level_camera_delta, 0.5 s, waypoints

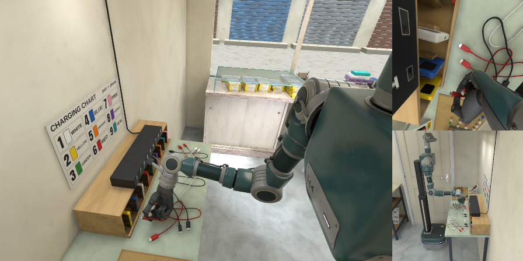R -153 673 463, -51 32 -80, 18 95 26, 2, tips 18 34 106, 18 58 108, 7 45 65, -10 43 57, -21 41 52. Base. Camera 731, 2 54 84, 100 -3 0

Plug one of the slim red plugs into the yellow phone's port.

R479508498474516500498t500503499i501495498m500500500r500500499l500500500 B500500500
